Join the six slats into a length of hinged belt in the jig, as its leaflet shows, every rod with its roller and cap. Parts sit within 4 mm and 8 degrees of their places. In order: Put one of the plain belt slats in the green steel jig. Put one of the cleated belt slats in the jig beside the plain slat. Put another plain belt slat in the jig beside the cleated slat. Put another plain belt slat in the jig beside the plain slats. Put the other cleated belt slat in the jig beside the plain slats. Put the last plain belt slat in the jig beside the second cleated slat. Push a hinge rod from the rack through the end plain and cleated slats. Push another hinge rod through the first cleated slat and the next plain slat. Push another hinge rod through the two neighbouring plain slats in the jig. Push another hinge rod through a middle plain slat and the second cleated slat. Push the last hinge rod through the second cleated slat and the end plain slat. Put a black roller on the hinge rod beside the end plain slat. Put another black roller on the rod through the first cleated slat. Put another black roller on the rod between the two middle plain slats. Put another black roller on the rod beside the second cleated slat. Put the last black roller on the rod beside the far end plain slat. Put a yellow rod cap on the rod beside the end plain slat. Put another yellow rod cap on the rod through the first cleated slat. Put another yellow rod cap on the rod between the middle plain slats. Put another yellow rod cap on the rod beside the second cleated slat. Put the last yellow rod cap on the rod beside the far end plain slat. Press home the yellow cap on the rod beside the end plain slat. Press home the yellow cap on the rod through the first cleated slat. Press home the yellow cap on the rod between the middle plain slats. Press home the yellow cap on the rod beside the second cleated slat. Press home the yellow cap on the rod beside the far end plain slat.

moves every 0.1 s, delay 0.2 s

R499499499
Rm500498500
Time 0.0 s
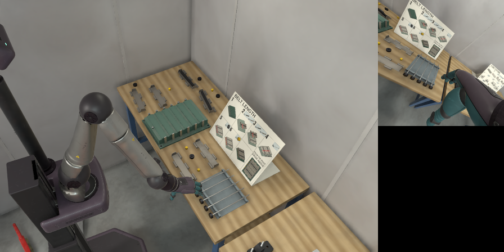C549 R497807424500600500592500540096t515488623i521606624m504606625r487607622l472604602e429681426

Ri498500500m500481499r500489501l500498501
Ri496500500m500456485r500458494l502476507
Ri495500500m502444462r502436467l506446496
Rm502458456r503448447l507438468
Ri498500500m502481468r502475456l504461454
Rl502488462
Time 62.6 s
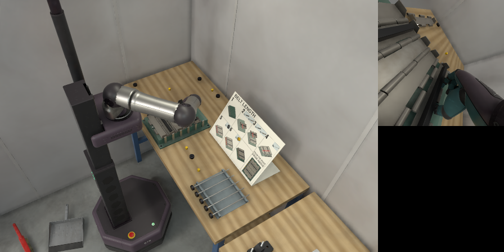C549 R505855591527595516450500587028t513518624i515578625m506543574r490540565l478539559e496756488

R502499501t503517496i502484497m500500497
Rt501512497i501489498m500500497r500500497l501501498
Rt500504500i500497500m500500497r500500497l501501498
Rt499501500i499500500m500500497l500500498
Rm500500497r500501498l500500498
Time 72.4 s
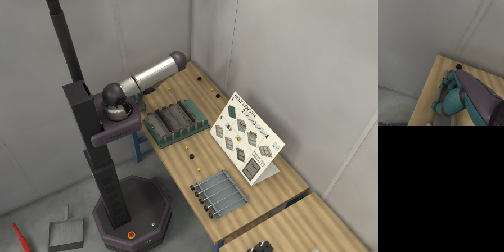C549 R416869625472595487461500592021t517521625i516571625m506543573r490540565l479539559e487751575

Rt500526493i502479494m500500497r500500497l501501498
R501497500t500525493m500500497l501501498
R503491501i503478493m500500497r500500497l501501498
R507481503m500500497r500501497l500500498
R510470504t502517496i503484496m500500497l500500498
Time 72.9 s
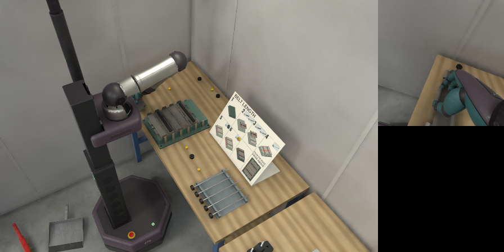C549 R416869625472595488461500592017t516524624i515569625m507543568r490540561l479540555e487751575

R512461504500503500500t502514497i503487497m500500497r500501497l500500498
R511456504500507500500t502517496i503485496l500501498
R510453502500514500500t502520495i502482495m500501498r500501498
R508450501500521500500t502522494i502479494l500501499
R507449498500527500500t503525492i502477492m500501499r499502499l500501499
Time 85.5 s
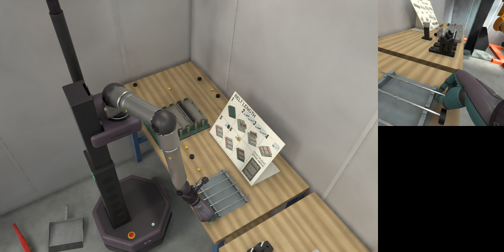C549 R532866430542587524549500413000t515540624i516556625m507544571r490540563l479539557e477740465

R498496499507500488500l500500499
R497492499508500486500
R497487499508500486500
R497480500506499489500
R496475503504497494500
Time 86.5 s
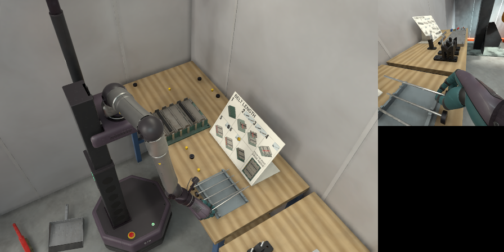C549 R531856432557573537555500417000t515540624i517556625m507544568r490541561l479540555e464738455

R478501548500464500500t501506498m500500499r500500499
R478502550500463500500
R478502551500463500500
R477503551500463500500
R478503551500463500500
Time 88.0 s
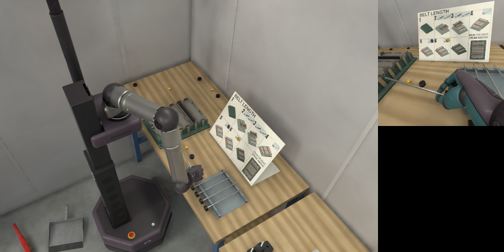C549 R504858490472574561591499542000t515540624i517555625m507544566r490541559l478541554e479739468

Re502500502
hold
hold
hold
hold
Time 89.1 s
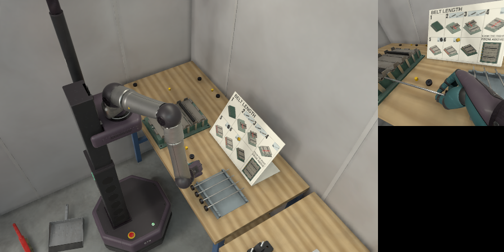C549 R502857494468577555587500550000t515540624i517555625m507544566r490541559l478541554e481737471

R497499504499500499500
R498499503
hold
hold
hold
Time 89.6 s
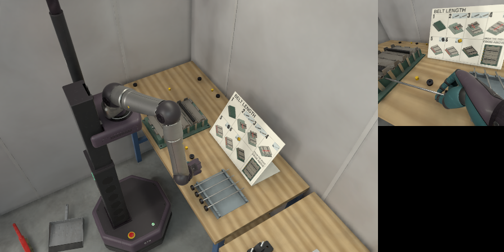C549 R501857495470580553586499550000t516540625i517555625m507544566r490541559l478541554e481734472

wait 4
R498499502
R497500503501500500500
R496500505
R496501507502499501500
R496501508
R496502509
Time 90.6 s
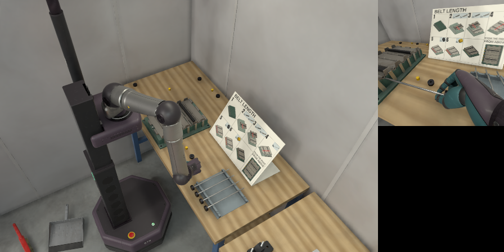C549 R501857496470579553586499550000t516540625i517555625m507544566r490541559l478541554e481735472

R496502509501500500500
R496503508e499502498
R496502507e498501497
R496501506
hold
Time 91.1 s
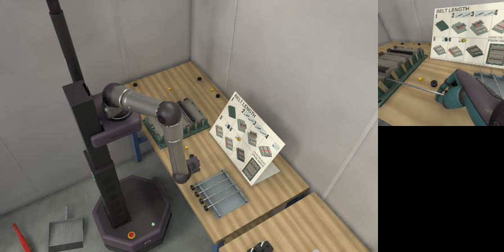C549 R500858500469578554586499551000t516540625i517555625m507544566r490541559l478541554e482736472

hold
hold
hold
R496499506499500500500
R492499512
R487498522498500499500
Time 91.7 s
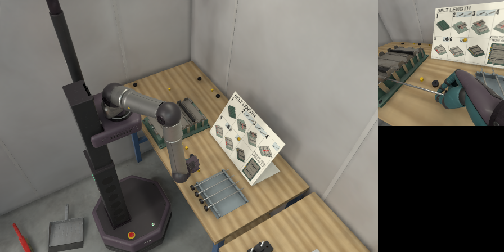C549 R499859501469578554586499551000t516540625i517555625m507544566r490541559l478541554e481736472

R483498528497500498500
R480498533496500497500e495489500
R479498534496500497500
R478499535496500497500
R478499535496500498500
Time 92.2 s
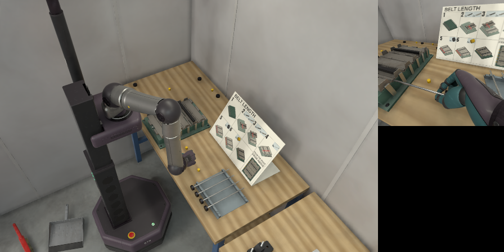C549 R493859510471581551586499551000t516540625i517555625m507544566r490541559l478541554e481733473

R478498535496500498500
R478498535496500498500
R478498535496500497500e495501493
R479499535496500497500e496504492
R478499534496500498500
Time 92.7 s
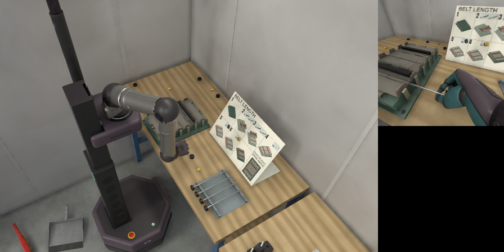C549 R485858525473584546586499551000t516540625i517554625m507544566r490541559l478541554e479730472

R479499533496500498500i500497499
R482499529496500498500t500501500i500499500
R486499523t500499500i500501500
R492499513t500497500i500503500
R496499506t500495500i500505500
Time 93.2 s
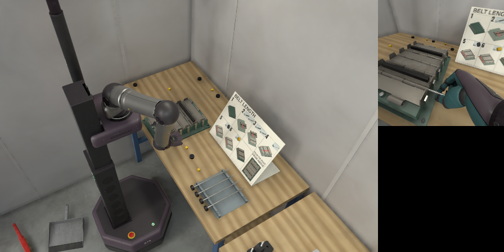C549 R477858538476588542586499551000t516540625i517555625m507544566r490541559l478541554e480733471

hold
Rt500496500i500501500
Ri499500500m500500502r500500502l500500502
Ri499500500r500500503l500500503
Rt499499499i499501500r500500504
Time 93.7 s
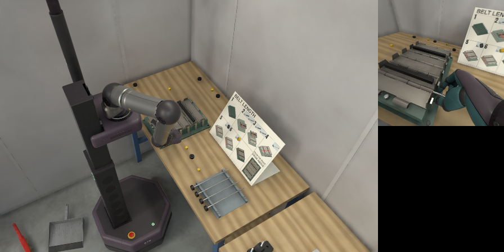C549 R476858540476588541586499551002t516534625i517559625m507544566r490541559l478541554e481734472

Rm499500502
R499500499t499500500i500501500r500500502l500500502
Rm500500502r500500502
Rm500500502
Rm500500502r500499501l500499501
Rm500500502r500499501
Rm500500502l501499501
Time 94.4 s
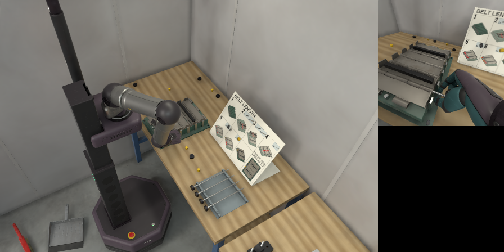C549 R476858540477588541586499551003t515533625i516560625m506544571r490541565l478541558e481734472

Rm500500502l501499501
R500497500m500500502
R500492500
R501485498
R502479495
R505479488
R508484479e481476494
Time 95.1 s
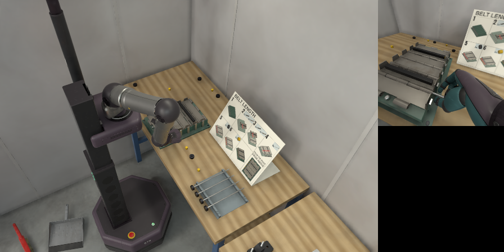C549 R476855540477588541586499551003t515533625i516560625m506544574r490540566l479539560e480732472

R509496474e485488491
R507508475e492503489
R502516484
R497519495
R493516505
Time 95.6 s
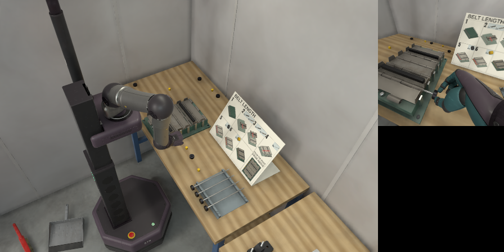C549 R479852531477588541586499551003t515533625i516560625m506544574r490540566l479539560e474724470

R490509513
R489503516
R490500516
R491500514
R493500512
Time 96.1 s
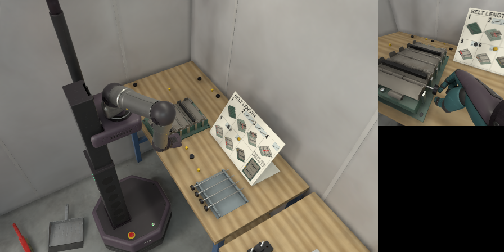C549 R476857534476588541586499551003t515533625i516560625m506544574r490540566l479539560e476731468

R493500510
R494499508
R496499505
hold
hold
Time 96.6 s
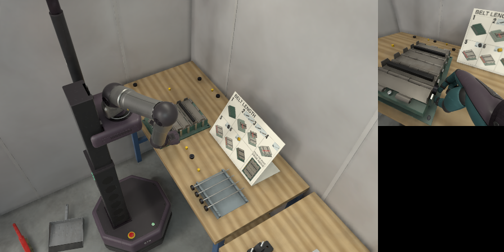C549 R474857538477588541586499551003t515533625i516560625m506544574r490540566l479539560e478733469

hold
R501498498t500498500i499502501
R504495493i499503501
R508488485e486481495
R510481481i500501500
R509471483i500500499
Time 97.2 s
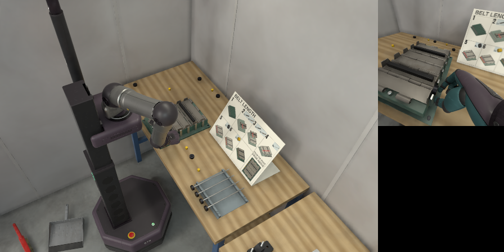C549 R474857538477588541586499551005t515532625i515562626m506544574r490540566l479539560e478732469

R506463489
R502464495
R500470499
R499482500
hold
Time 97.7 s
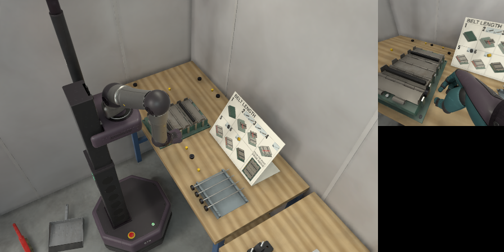C549 R478845532477588541586499551006t515532625i515562625m506544574r490540566l479539560e470717471

hold
hold
B501502500
B500510500
B497525500
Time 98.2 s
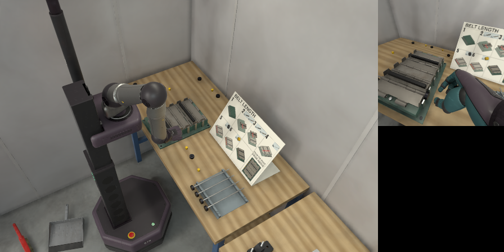C549 R478841532477588541586499551006t515532625i515562625m506544574r490540566l479539560e468712474

B495540500
B495547500
B495544500
B496531500
B498514500
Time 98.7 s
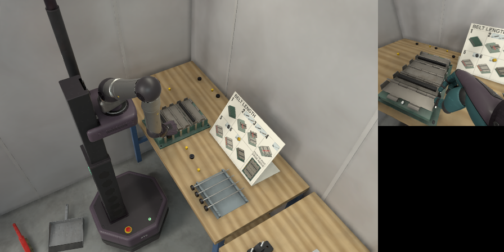C549 R469841544477588541586499551006t515532625i515562625m506544574r490540566l479539560e460712485

hold
hold
hold
hold
hold
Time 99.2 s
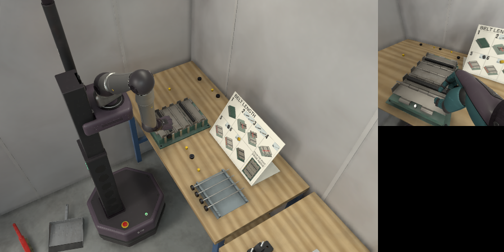C549 R465841550477588541586499551006t515532625i515562625m506544574r490540566l479539560e455712492

hold
hold
R500500498
R505501490500502500500
R511502478500505500500
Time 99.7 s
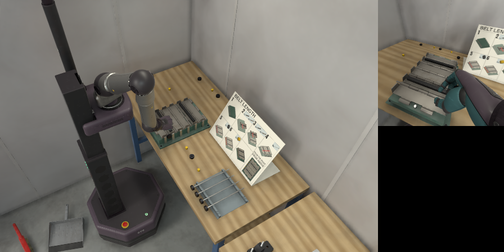C549 R465841550477588541586499551006t515532625i515562625m506544574r490540566l479539560e455712492

R521504461500509500500
R529506447500512500500
R534508438500514500500e493505489
R536508434500515500500e493508487
R536508434500515500500
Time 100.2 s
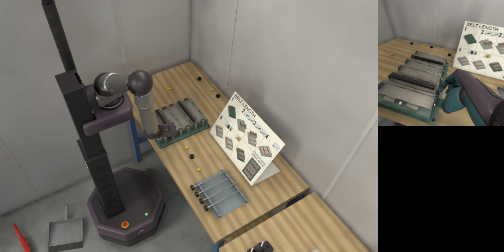C549 R472842537481588543591499542006t515532625i515562625m506544574r490540566l479539560e454712490

R535508434500515500500
R535508435500516500500
R535508435500518500500e499515487
R536508434500521500500e496516485
R535508434500525500500
